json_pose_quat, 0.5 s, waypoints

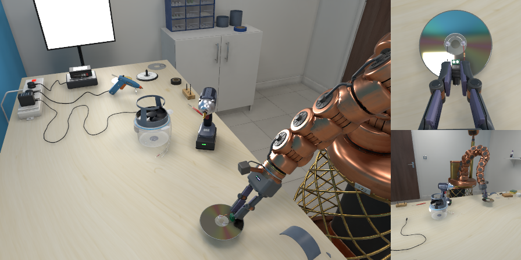R 567 50 68, 62 0 -79, 1 -100 0, 13. Camera 870 489 674, -31 -77 -55, -93 37 1
{"arm": {"position": [0.567, 0.050, 0.068], "rotation": [0.000, 0.945, 0.004, 0.326], "gripper": 0.013}}

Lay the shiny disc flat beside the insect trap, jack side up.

{"arm": {"position": [0.659, -0.113, 0.068], "rotation": [0.044, 0.937, -0.132, 0.321], "gripper": 0.000}}
